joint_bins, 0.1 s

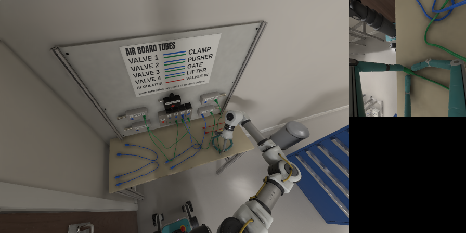R joints 87 75 -76 81 -71 113 -133, 437 -413 -11, -43 32 -84, 68 -50 -54, 22, tips 0 -18 167, 15 8 167, -15 8 167. Torso joints 203. Base. Head -16 53. Camera 218 -30 864, 57 -17 -80, -28 -96 0

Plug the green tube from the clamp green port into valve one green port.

128 128 128 128 128 128 128 21 128 128 128 128 128 128 128 127 127 128 128 128 128 128 128
